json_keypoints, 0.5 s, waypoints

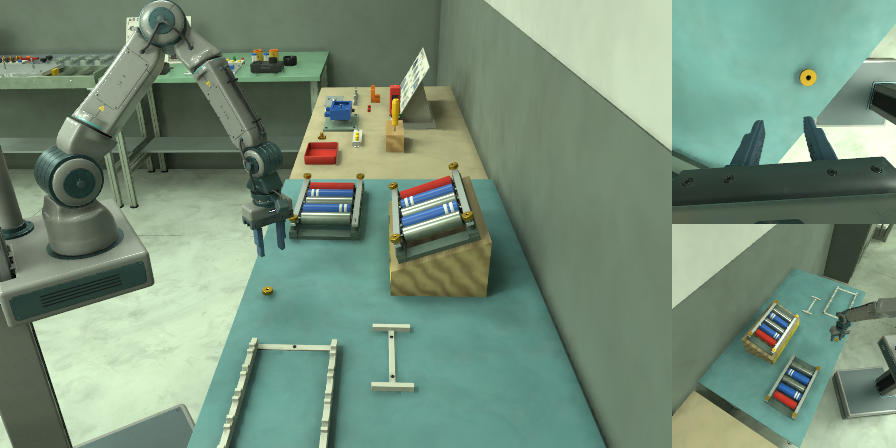R 442 -163 945, 0 0 -100, -100 -8 0, 45. Base. Camera -36 -1312 1637, 44 77 -46, 86 -51 -3
{"arm": {"points": [441.5, -163.2, 1064.7, 473.9, -160.6, 944.7, 409.4, -165.9, 944.6]}, "base": [0.0, 0.0, 0.000]}

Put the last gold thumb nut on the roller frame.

{"arm": {"points": [406.9, -206.5, 1025.0, 434.3, -188.7, 905.1, 380.1, -224.1, 905.0]}}
